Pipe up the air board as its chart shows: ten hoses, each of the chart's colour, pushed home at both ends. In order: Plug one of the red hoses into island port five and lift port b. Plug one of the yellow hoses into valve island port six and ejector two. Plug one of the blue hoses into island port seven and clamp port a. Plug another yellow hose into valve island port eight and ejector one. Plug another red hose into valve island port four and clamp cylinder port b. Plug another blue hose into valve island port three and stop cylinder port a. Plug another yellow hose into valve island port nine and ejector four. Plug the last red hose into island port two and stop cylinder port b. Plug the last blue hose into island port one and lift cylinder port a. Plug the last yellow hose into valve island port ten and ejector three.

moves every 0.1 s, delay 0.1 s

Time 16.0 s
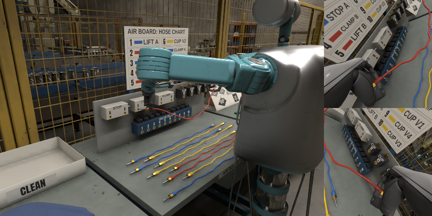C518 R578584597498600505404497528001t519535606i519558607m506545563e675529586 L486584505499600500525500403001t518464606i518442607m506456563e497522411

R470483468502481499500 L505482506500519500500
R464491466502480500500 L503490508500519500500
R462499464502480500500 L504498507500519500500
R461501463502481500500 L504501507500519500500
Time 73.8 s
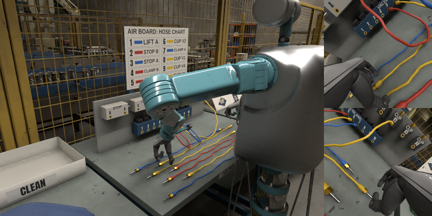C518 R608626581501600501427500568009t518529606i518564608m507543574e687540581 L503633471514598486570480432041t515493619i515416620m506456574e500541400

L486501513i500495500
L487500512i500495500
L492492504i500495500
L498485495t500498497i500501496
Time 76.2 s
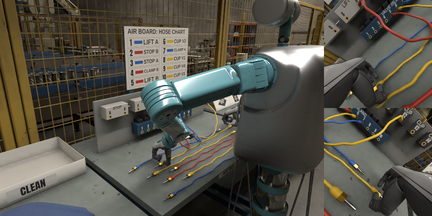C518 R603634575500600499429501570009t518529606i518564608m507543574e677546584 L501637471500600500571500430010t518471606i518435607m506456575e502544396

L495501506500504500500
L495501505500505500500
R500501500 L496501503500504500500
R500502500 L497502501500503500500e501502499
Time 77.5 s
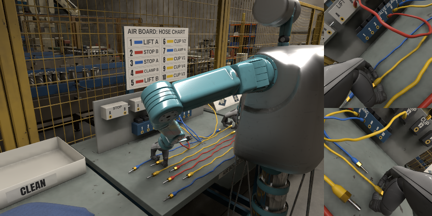C518 R603638575500600499429500570009t518529606i518564607m507543574e675548584 L498638472500600500565500424009t517470606i518436607m506456575e502545397

hold
Lt500496500i500505500
Rt500501500i500501501 Lt500501500i500502500
Rt500499499i500499499m500500499 Lt500501499i500502499m500500499
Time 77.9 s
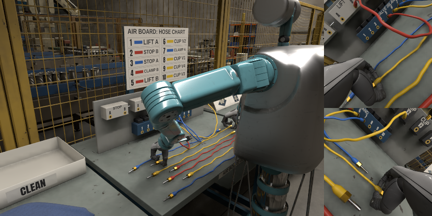C518 R603638575500600499429500570004t517533607i518561607m507543574e675548584 L498638472500600500565500424005t517467607i518439608m506457574e502545397

Rt500501499i500497499m500500497 Lt500499498i500503498m500500497
hold
R500499500t501504498i501495499m500500497 L500500500t501495498i501505499m500500497
R500492500t502510495i502491496m500500497 L501493500t502490496i502510496m500500497
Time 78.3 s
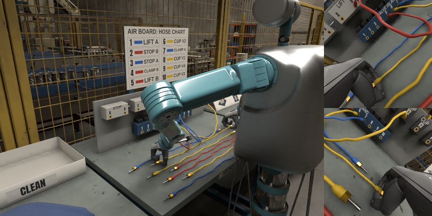C518 R603638575500600499429501570004t518533606i518560607m507543571e675548584 L498638472500600500565500424004t518467605i518440607m506457571e502545397

R499483500500499501500t502517491i503485492m500500497e505489501 L501483500500501500500t502484492i503515492m500500497
R498470499500496501500t502518490i503484490m500500497 L502470502499504501500t502482490i503516490m500500497
R496460499500492500500t502518490i503483490m500500497 L503460504498507501500t502481490i503516491m500500497
R495451499500489500500t502518490i503484491m500500497 L504451505497510501500m500500497
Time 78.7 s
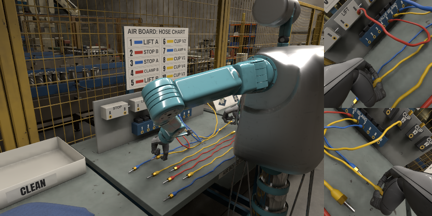C518 R602626575500600499425500566001t518535605i519558606m507544568e680542584 L499627473499600499561500421001t518465605i519442606m506456568e503540392

R494446498500487500500m500500497 L504446505497511500500m500500497
R494444498500487500500m500500497 L505444505497512500500t502482489m500500497
R493443498500486500500 L506443506497512500500
R493444498500486500500 L506443507497513501500
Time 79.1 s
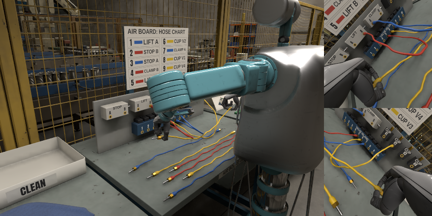C518 R600606574499600500415500553001t518535606i518558607m507544564e687535581 L501606475498600495549497413001t518465606i518442607m506456565e506535387

R493445499500486499500m500501499e508483496 L507445509497513501500m500499499
R491450500500484499500 L510450516496514501500
R488457502500482500500 L514458525496516500500
R486471505500480500500 L518471535496517500500
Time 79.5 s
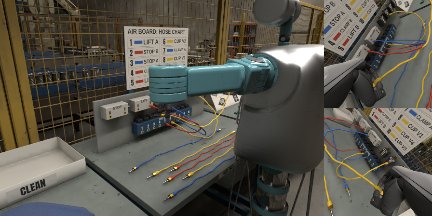C518 R596582574500600500404500529001t518535606i518558607m507544563e691527579 L505582481495599491527493404001t518465606i518442607m506456563e504528391

R485482508500480500500e495496503 L521482543496517501500e481476552
R484492509500480500500e487492506 L524493548496517501500e483476559
R484499509500480500500e483491507 L524499551496517501500e488480565
R484501510500481500500 L525502552496517501500
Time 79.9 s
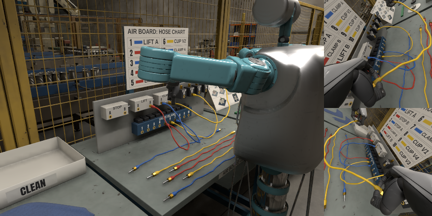C518 R590577577500600500400500504001t518535606i518558607m507545563e687525581 L513577498491599487506487401001t518464606i518442607m506455563e498521408

R484502510500481500500 L525502551496517501500
R484501510500480501500 L525501551497517501500
R484501510501480501500 L525501552497517501500
R484501510501480501500 L525502552497517501500e514500560
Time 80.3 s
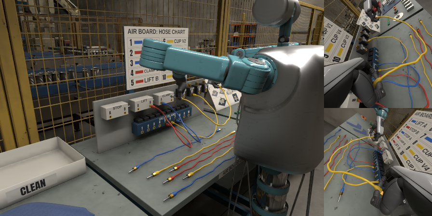C518 R583577581499600500403499475001t518535606i518558607m507545563e678523584 L523578520486598483481481404001t518464606i518442607m506455563e496516436

R484501510501480500500 L525502551497517501500e519501558
R484501510500481500500 L525502551497517501500e524503558
R484502510500481500500 L525503551496517501500
R484501510501481500500 L524505551497517501500
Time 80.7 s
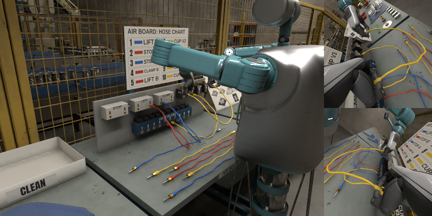C518 R576578585499600500414499449001t518535606i518558607m507545563e667524587 L533579542480596482458475413001t518464606i518442607m506455563e504517461

R485501509501482500500 L522512547497516501500
R489501506501487500500 L516529535498512501500
R494500503500492501500 L508544522499507501500
R497500501 L499551512e512529511
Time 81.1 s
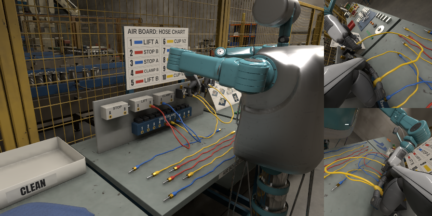C518 R570578588498600500429499430001t518535605i518558607m507545563e654526588 L541590561475595481441470425001t518464605i518442607m506455563e520529484

R499500500500499500500 L494552507e509528508
L491549508e510532505
L490545509501500500500e513539505
L491541509e517537506
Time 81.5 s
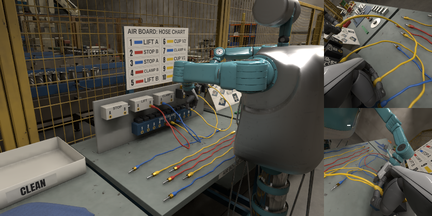C518 R570578588498600500429499429001t518535605i518558607m507545563e653526588 L539608564475595482441470425001t518464605i518442607m506455563e524538487

L493539506
L496535503t502483490i504517489m500499499
L498528501
L499516501
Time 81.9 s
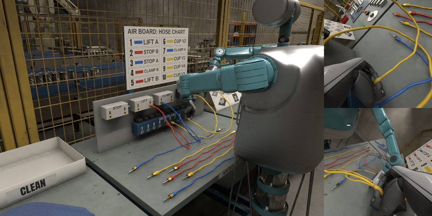C518 R570578588498600501429499429001t518535605i518558607m507545563e653526588 L536625566475595482441471425001t518464605i518442607m506455563e533553490

hold
L500501500
hold
hold
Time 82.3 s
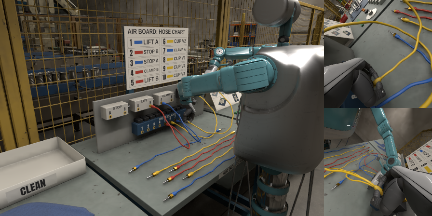C518 R570578588498600501429499429001t518535605i518558607m507545563e653526588 L536627566475595483441471425001t518464605i518442607m506455562e533554490

L497499502
L495498505500501500500
L495499505
L496499504
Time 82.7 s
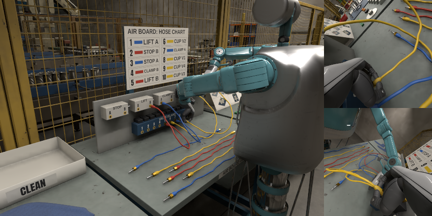C518 R570578588498600501429499429001t518535605i518558607m507545563e653526588 L535627567475595483440471425001t518464605i518442607m506455562e535554491

L497499503
hold
L499500500
Ri504483489
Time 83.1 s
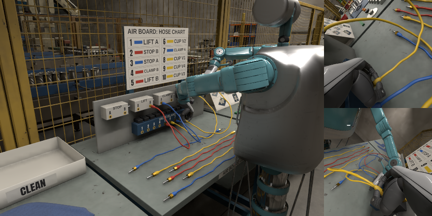C518 R570578588498600500429499429001t518535605i518558607m507545563e653526588 L534626568475595483440471426001t518464605i518442607m506455562e539554493

hold
hold
L500499500500502500500t501486492i503515491
L499498500500504501500t501488494i503513493
L499497501501504501500t500489495i502512494
